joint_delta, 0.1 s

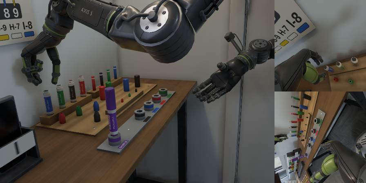R joints -21 12 -36 109 51 -36 75, 233 113 831, -6 100 8, 61 10 -79, 96, tips 15 -12 123, 21 106 124, 4 106 125, -13 107 122, -28 104 102. L joints 19 38 -1 87 17 -75 35, 520 485 875, 0 0 -100, -80 -60 0, 34, tips 15 -23 124, 24 -72 125, 6 -71 125, -10 -40 66, -21 -39 60. Torso joints 476. Camera -161 775 1045, 70 -65 -30, -70 -71 -6

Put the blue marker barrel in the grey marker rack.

Rt500500500 L516484491485461486535501t500500500i500500500m500500500r500500501l500500499
